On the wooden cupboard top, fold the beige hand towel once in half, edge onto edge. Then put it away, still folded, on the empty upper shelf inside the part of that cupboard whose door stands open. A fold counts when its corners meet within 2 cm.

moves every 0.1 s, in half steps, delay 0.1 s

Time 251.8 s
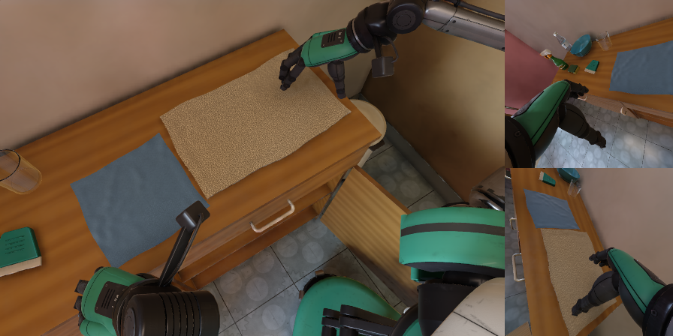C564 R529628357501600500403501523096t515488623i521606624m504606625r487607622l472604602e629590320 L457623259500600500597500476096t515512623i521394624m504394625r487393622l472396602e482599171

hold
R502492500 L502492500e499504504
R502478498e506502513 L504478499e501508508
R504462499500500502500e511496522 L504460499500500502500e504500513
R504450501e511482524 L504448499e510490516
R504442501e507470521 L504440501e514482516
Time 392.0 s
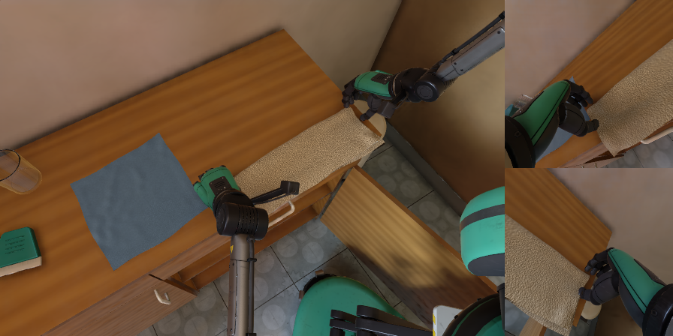C564 R563663370498600503438496578036t515521624i521572625m504572625r487573621l473575609e594538324 L483664313495599509547510412035t515478625i521428625m504428625r488427621l472425609e501612202

R493532505498504498500 L493530509496500497500
R493538507498504498500 L490534511496500497500
R495536505 L493536507
R500528502 L497528504
R500518498 L500520498
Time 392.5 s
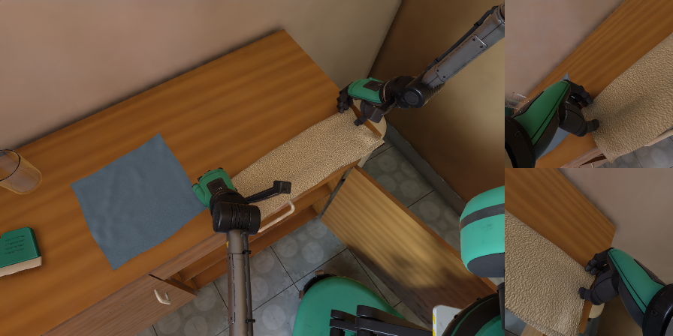C564 R562672372499600501439498580036t515521624i521572625m504572625r487573621l473575609e590544330 L481672315497600506547507412035t515478625i521428625m504428625r488427621l472425609e504614206

R500512498 L500512498
hold
L500506500
Lt501502500
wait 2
Lt501503500
R500504500
L500504500
hold
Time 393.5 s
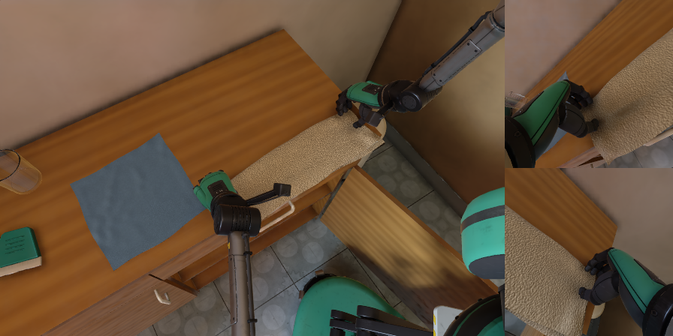C564 R562674371499600502439498580036t515521624i521572625m504572625r487573621l473575609e589546332 L481673315497600507547507412035t515478624i521428625m504428625r488427621l472425609e505615207

Rt501499500 Lt501503501
R500504500
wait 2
Rm501501501 Lt501504501
R500504502 L497504504
R497504504t501499501 L497504506
R495504505 L495506509
R493504507 L492506513
R493506509t500502500m499501500 L490504515
R491506509 L490504515t501497500
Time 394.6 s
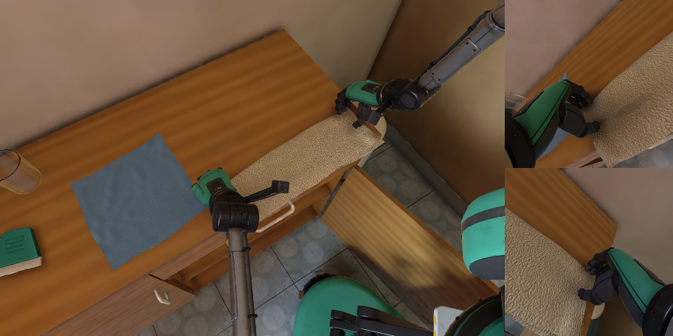C564 R561674372499600502439498580038t515519625i521572625m505572626r487573621l473575609e589547333 L481673316497600506547507412040t515483625i521428625m504428625r488427621l472425609e506614209

R493504509 L490506513t501496500
R495504507t501505499m500501500 L492506511t501495500
Lt501494499
Rt501505499m500500499 Lt501493499
R498504502m500499500
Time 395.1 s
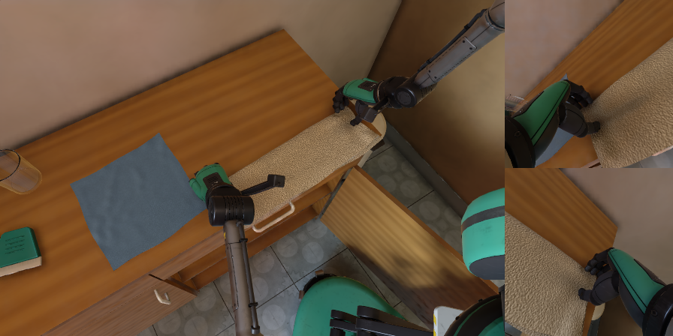C564 R560674374499600501439498580038t515520624i521572625m504573625r487573621l473575609e589547333 L479673319497600506547507412040t516482625i521428625m504428625r488427621l472425609e509614213

Rt501504500 Lt500495499
hold
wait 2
R500500502 L500500502t500498500
R500496502 L500494500
R500490500t500502500 L500488500t500499501
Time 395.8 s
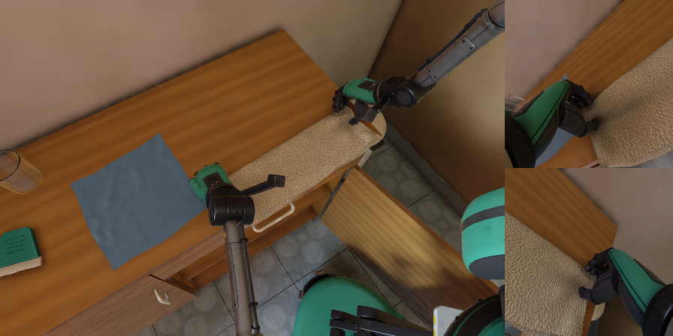C564 R560673374499600501439498580034t516523624i521572625m504572625r487573621l473575609e589547333 L479673319497600506547507412034t515477624i521428625m504428625r488427621l472425609e509614213

R500484500 L498484500
R500484500 L500484500t499501501
R500486500t499498500 L500486498t499502500
Lt500502500
hold
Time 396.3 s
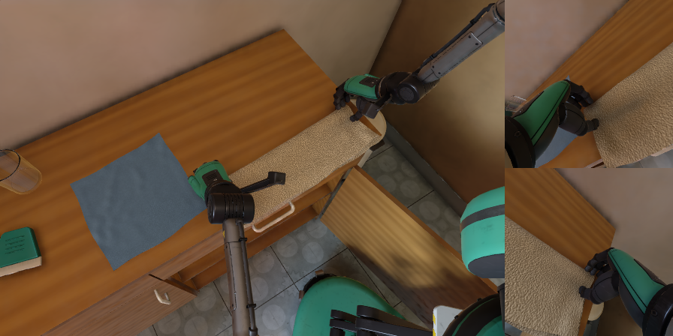C564 R560670374499600502439498580034t515523624i521572625m504572625r487573621l473575609e589544331 L479670319497600507547507412035t515478625i521428625m504428625r488427621l472425609e508613212

hold
Rt500499500
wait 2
R500504500 L500504500
R500508502498500498500 L500508500
R500512502 L500514500
R502516502498500498500 L498518500
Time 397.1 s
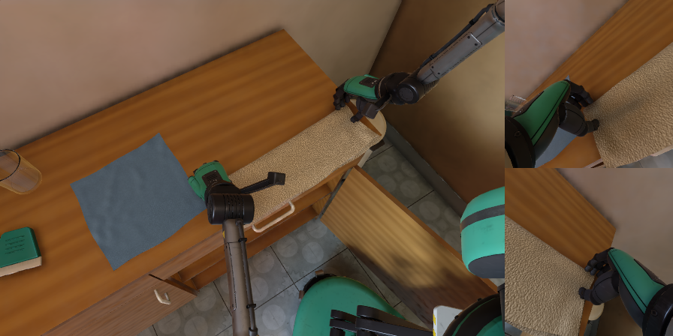C564 R560671374499600501439499580036t515521624i521572625m504572625r487573621l473575609e589545331 L479671319497600507547507412035t515478625i521428625m504428625r488427621l472425609e508613212

R502514502 L498516500498500500500
R502510502 L500510500
Rm500501500 L500508500
hold
R500504502 Lt499501500
